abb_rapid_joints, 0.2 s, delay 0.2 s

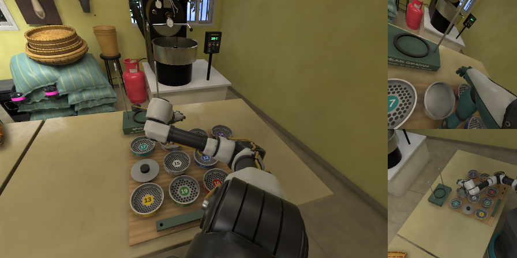R joints 4 58 115 18 -105 88, 395 -535 96, 2 -6 -100, 23 -97 6, 96, tips 15 -30 112, 21 123 113, 4 124 113, -13 124 111, -29 119 90. Torso joints 300. Base. Head -62 38. Camera 65 -82 589, 33 -69 -65, -88 -47 6
MoveAbsJ [3.7,58.0,115.3,18.3,-105.0,87.8], vmax, fine, tool0;
g_MoveTo 96.0;
Set_thumb [15.3,-30.4,112.2];
Set_index [21.0,123.0,112.8];
Set_middle [3.9,123.6,113.4];
Set_ring [-12.5,123.6,110.7];
Set_little [-28.9,119.4,89.9];
Set_torso [300.2];
Set_base [0.0,0.0,0.0];
Set_head [-61.8,38.5];

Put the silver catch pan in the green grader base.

MoveAbsJ [1.3,48.9,110.2,8.2,-98.3,83.9], vmax, fine, tool0;
Set_thumb [15.1,-16.1,119.7];
Set_index [20.9,113.6,117.7];
Set_middle [3.9,119.4,115.1];
Set_ring [-12.6,123.0,111.4];
Set_little [-28.8,119.6,90.4];
Set_head [-61.7,38.4];
